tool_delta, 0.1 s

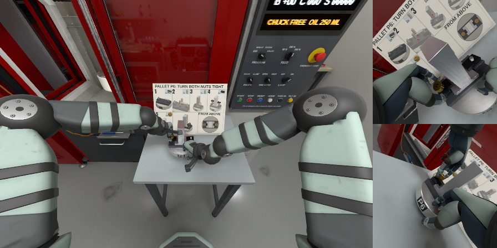R 1 528 344, -18 98 12, -45 -19 87, 22, tips 13 15 105, 13 64 105, 5 36 62, -9 34 55. L -75 481 416, 15 99 0, -1 0 -100, 23, tips 12 -15 104, 13 -64 105, 6 -37 62, -8 -34 55. Base. Head 0 43. Camera 1479, 0 69 73, 100 0 0

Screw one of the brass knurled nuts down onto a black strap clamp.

R497493515506499500497t500500500i501494499m500500500r500500500 L500499501500500500501t500500500i500500500m500500500r500500500 B500500500 E499500
